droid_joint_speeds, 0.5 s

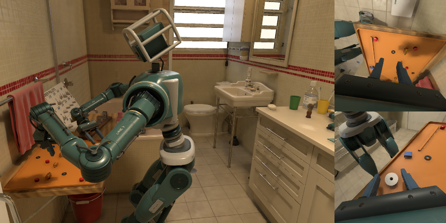R joints 74 33 -100 80 -46 86 -111, 361 -93 42, -70 42 -57, 52 86 0, 58. L joints 42 64 -32 115 93 -95 -44, 400 264 147, 2 -36 -93, 100 7 0, 36. Torso joints 357. Base. Camera -60 1086 590, 3 -95 -30, -100 -3 2

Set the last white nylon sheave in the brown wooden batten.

[-0.05, -0.03, -0.01, -0.04, -0.03, -0.02, -0.04, 0.47, 0.00, 0.00, 0.00, 0.00, 0.00, 0.00, 0.00, 0.67, 0.000, 0.000, 0.000, 0.000]
